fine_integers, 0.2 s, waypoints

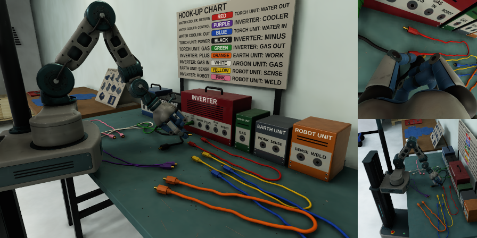R 509 88 61, 62 -28 -73, -40 -91 0, 18, tips 0 -17 157, -13 0 126, 0 20 158, 24 0 97. Base. Camera 138 -742 391, 37 88 -28, 92 -39 -2
50898,8838,6088,27302,-5740,10667,1807,0,-1686,15719,-1273,0,12649,0,2021,15813,2351,0,9664,0,0,0

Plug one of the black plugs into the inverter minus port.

52360,10884,6731,28672,-2391,11106,312,0,-868,15326,-1314,0,12627,0,995,15357,2347,0,9873,-8,2,-1
